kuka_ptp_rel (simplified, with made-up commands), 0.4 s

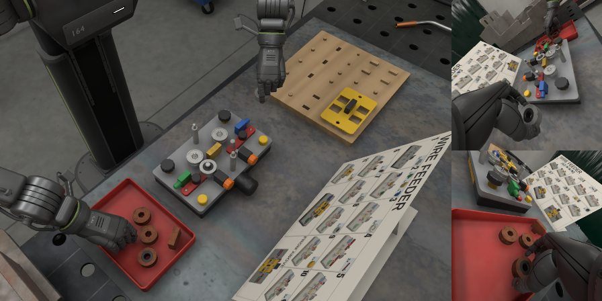R joints 96 65 -120 100 96 -29 -11, 528 -285 23, 0 0 -100, 77 63 0, 29, tips 13 11 105, 13 68 105, 5 36 62, -8 34 55, -18 33 50. L joints 109 56 -118 111 91 -38 7, 514 170 115, -1 0 -100, -68 73 1, 21, tips 13 -15 104, 13 -61 105, 5 -38 53, -9 -35 47, -18 -35 43. Torso joints 709. Base. Camera 905 -339 778, -41 40 -82, 70 71 0

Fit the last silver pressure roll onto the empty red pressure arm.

R: PTP_REL {A1 0.31, A2 0.16, A3 0.04, A4 0.26, A5 -0.10, A6 -0.30, A7 0.20}
R: GRIP(29.1)
L: PTP_REL {A1 0.08, A2 -14.48, A3 2.70, A4 -6.44, A5 -1.07, A6 -0.69, A7 9.96}
L: GRIP(5.7)
SET_torso({t1 -2.1})
